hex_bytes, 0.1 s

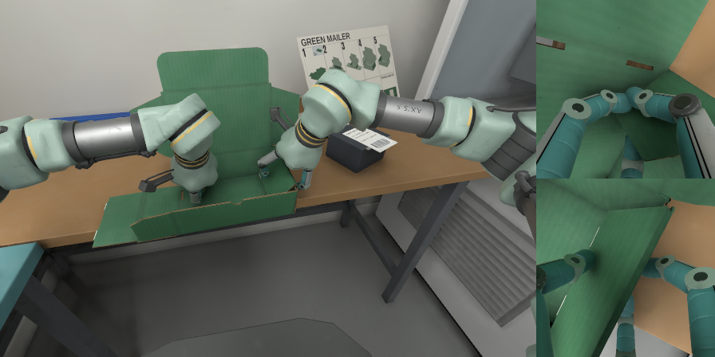R 33 362 473, -28 88 37, 95 21 23, 45, tips 0 -40 146, 20 11 145, -24 14 145. L -164 389 443, -19 90 39, -89 -32 32, 1, tips 0 8 144, -1 -2 141, -14 5 147. Base. Camera 401, 0 62 78, 100 0 0

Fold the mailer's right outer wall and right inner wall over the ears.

7F98018147DA8057EAB6B800800800800800800800800800800800800800800800D54800800800800800800800800800800800800
